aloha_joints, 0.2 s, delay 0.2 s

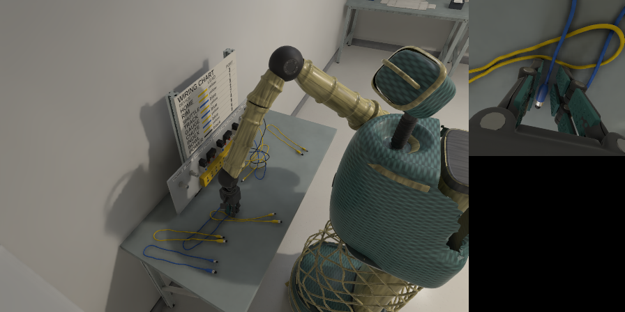R joints 132 -17 35 106 -33 -30 167, 583 170 19, -1 -2 -100, 97 -23 0, 23. Torso joints 599. Base. Camera 192 824 1109, 35 -63 -70, -90 -44 -5
[2.305, -0.293, 0.603, 1.858, -0.569, -0.532, 2.922, 0.20, 0.599, 0.000, 0.000, 0.000]

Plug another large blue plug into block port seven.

[2.304, -0.296, 0.602, 1.859, -0.568, -0.529, 2.923, 0.00, 0.599, 0.000, 0.000, 0.000]
